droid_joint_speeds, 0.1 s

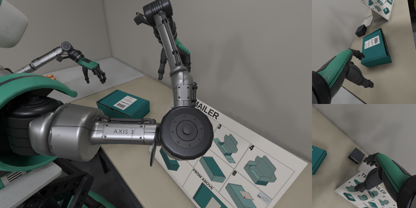R joints 84 68 -42 114 74 -107 50, 467 -315 326, -14 3 -99, 96 -25 -14, 87, tips 15 -4 125, 21 98 126, 4 98 126, -12 98 122, -28 99 105. L joints 51 52 -32 101 94 -76 -42, 512 186 154, 5 -12 -99, -29 95 -13, 88, tips 15 5 125, 24 -98 125, 6 -98 125, -10 -40 66, -22 -39 59. Torso joints 221. Base. Camera -36 -558 576, 70 43 -57, 51 -86 -2

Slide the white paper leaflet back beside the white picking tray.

done
